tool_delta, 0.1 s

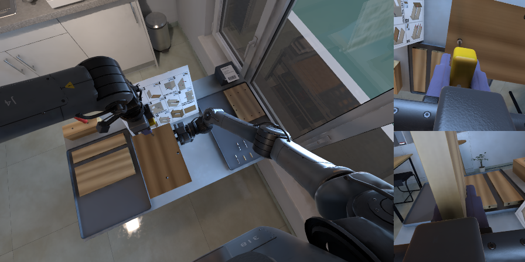R -159 752 213, -92 -1 -38, -38 0 92, 20. L -178 551 205, 0 100 1, 39 0 -92, 26. Base. Camera 959, 0 94 33, 100 0 0

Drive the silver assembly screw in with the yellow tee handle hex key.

R500499500502499500480 L500503506500500520475 B500500500
